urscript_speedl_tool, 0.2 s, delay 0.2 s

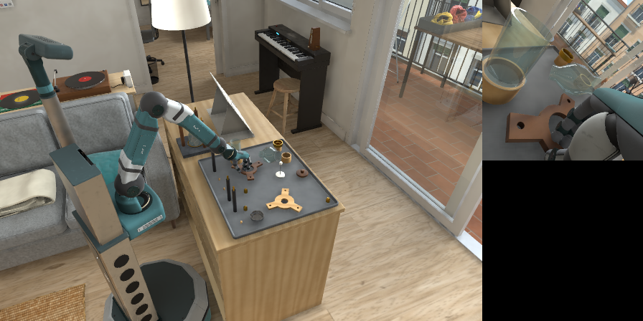R -31 1044 1268, 5 100 3, 86 -5 50, 11, tips 15 31 124, 21 55 126, 4 57 125. Base. Camera 1094, -2 62 79, 100 4 0

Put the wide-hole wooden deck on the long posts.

speedl(in_tool([0.000, 0.001, -0.009, 0.00, 0.00, 0.00]), a=5)
rq_move(255)
set_thumb([0.000, 0.000, 0.000])
set_index([0.000, 0.000, 0.000])
set_middle([0.000, 0.000, 0.000])
set_base([0.000, 0.000, 0.00])
